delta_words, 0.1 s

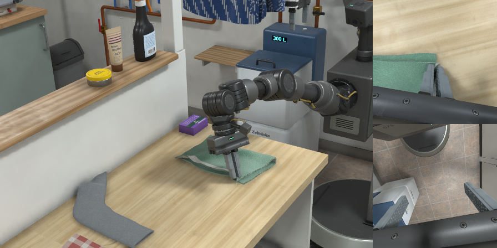R 425 672 2235, 0 100 0, -57 0 -82, 110. L 104 857 1398, 19 94 -29, -87 3 -49, 7. Camera 879, -2 44 90, 100 4 0

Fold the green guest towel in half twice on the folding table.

R right 0 L right 2 down 2 away 1 tipaway 0 open 1
